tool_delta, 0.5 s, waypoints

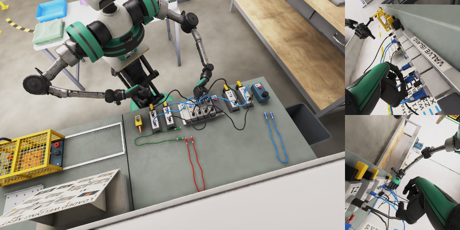R -215 810 532, 87 26 -42, 43 0 90, 12, tips 17 28 107, 17 66 108, 6 43 74, -10 40 66, -21 39 59. L 110 884 542, 29 13 -95, 96 0 29, 0, tips 19 -38 107, 20 -54 109, 7 -46 61, -10 -44 55, -22 -42 50. Base. Camera 992, -8 89 45, 100 9 0

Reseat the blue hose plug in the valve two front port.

R500500501500500500499t500500500i500500501m500500500r500500500l500500500 L514501501500501500500t501483489i503516489m500500501r500500501l500500500 B500500500
